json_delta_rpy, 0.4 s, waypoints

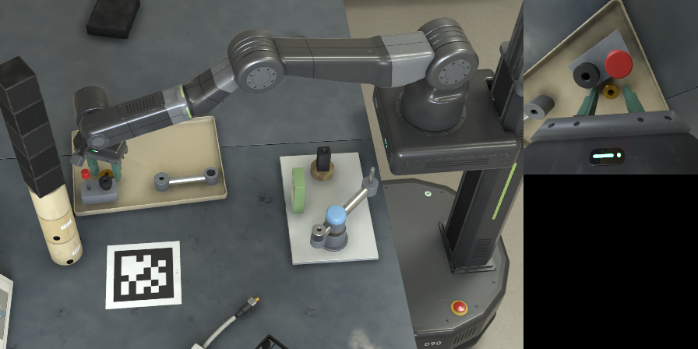R 833 49 779, 0 0 -100, 91 -41 0, 46. Base. Camera 616 1306 2353, -7 -61 -79, -99 10 1

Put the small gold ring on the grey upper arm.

{"arm": {"position": {"x": 0.1, "y": -0.8, "z": -1.7}, "grip": 0.06}, "base": {"forward": 0.1, "left": -0.2, "turn_left": 0.0}}
